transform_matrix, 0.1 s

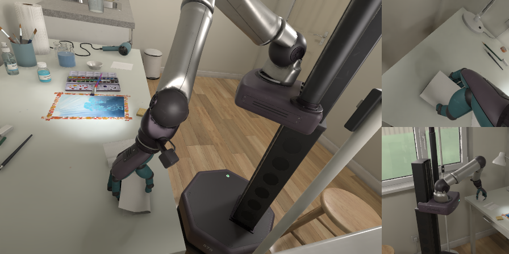R 220 538 22, -21 -15 -97, 66 71 -25, 42, tips 14 19 125, 21 77 126, 4 76 125, -13 74 122, -27 76 109. Camera 23 784 457, 30 -77 -57, -86 -48 19
matrix: -0.723 0.659 -0.206 0.220 0.689 0.710 -0.148 0.538 0.049 -0.248 -0.967 0.022; gripper: 0.042; thumb: 0.014 0.019 0.125; index: 0.021 0.077 0.126; middle: 0.004 0.076 0.125; ring: -0.013 0.074 0.122; little: -0.027 0.076 0.109

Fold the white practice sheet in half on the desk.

matrix: -0.728 0.676 -0.110 0.219 0.683 0.729 -0.039 0.535 0.054 -0.103 -0.993 0.019; gripper: 0.046; thumb: 0.015 0.020 0.125; index: 0.021 0.080 0.126; middle: 0.004 0.079 0.126; ring: -0.013 0.071 0.122; little: -0.027 0.073 0.109
